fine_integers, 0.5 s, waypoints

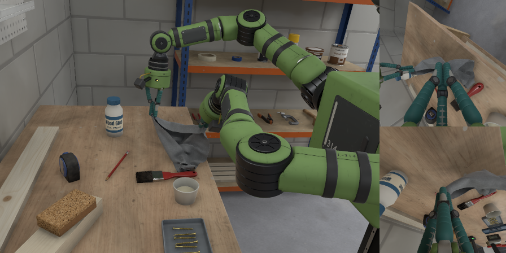R 496 -459 115, 7 8 -99, -99 10 -6, 4. L 352 -339 130, 9 -69 -72, -81 37 -46, 4. Camera 558 530 538, -17 -89 -43, -99 15 7
49600,-45908,11485,-20456,22477,230,409,35233,-33901,12981,12729,-23748,10170,361

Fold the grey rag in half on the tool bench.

45169,-46695,15967,-15265,25207,813,639,32742,-32733,16156,11439,-24948,10074,0
